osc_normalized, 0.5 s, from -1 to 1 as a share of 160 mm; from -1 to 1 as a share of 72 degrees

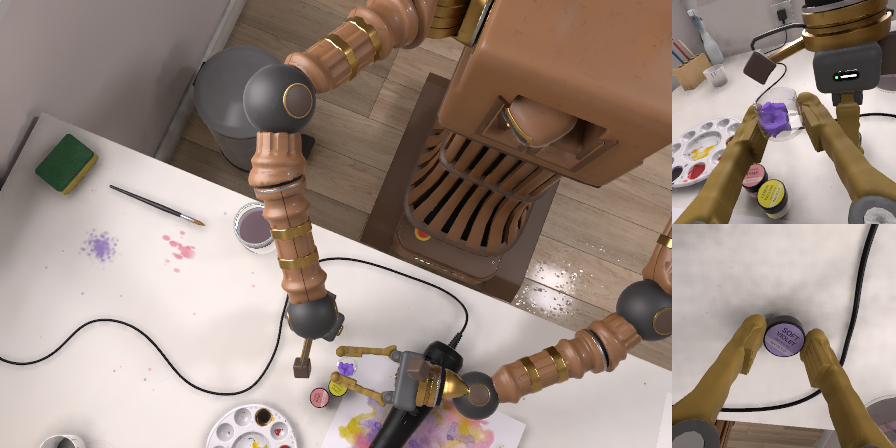R 548 -228 781, 0 -1 -100, -9 -100 1, 31. L 600 -157 869, 18 -98 -8, -98 -18 0, 23. Camera 576 -179 1910, -17 -7 -98, -39 92 0

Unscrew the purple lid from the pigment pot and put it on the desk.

[-0.002, 0.000, -0.040, 0.000, 0.000, 0.000, 0.99, 0.000, 0.000, 0.000, 0.000, 0.000, 0.000, 1.00]
